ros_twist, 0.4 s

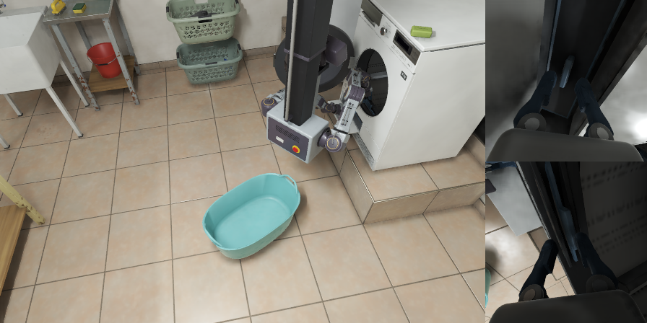R 511 -150 605, 29 -23 -93, 74 -56 37, 24. L 578 -42 415, 77 -59 -25, 20 -16 97, 26. Base. Camera -1084 -684 1868, 45 46 -76, 68 -73 -5

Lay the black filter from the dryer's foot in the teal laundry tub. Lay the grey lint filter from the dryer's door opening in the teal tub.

right_twist: {linear: {x: 0.017, y: -0.011, z: -0.046}, angular: {x: 0.00, y: 0.00, z: 0.00}}
right_gripper: {position: 0.024}
left_twist: {linear: {x: 0.031, y: -0.023, z: -0.011}, angular: {x: 0.00, y: 0.00, z: 0.00}}
left_gripper: {position: 0.026}
cmd_vel: {linear: {x: 0.000, y: 0.000}, angular: {z: 0.000}}
